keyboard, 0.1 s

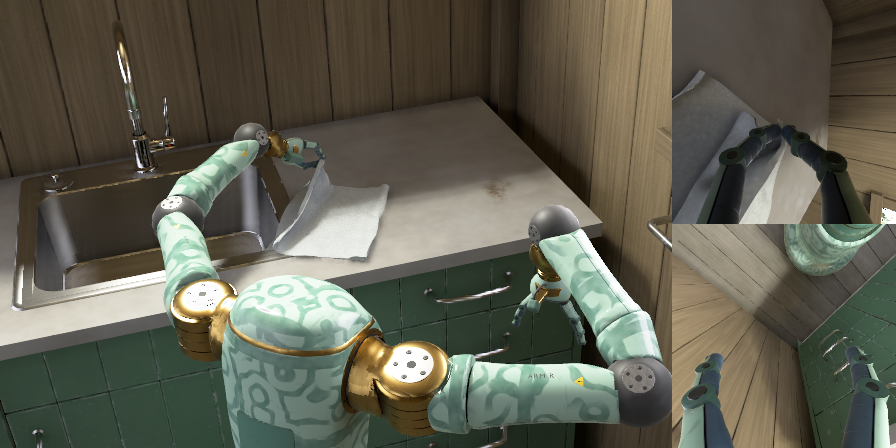R 246 870 1094, 0 100 0, -86 0 51, 83, tips 0 -50 96, 0 49 97. L -94 864 1670, 69 52 50, 56 -82 9, 0, tips 0 3 98, 0 -7 98. Camera 1856, -4 52 85, 100 7 0

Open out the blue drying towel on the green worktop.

L> a4 f7 w3 k2 q3 l2
